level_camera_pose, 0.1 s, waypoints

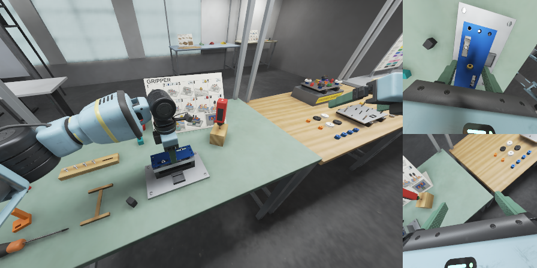R 423 173 326, 10 70 71, 99 0 -15, 110. L -114 390 345, 0 100 0, 37 0 -93, 58. Base. Head 0 40. Camera 488, 0 64 76, 100 0 0
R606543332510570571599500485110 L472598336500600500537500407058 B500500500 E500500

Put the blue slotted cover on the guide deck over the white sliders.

L472599336500600500538500408048 E501500
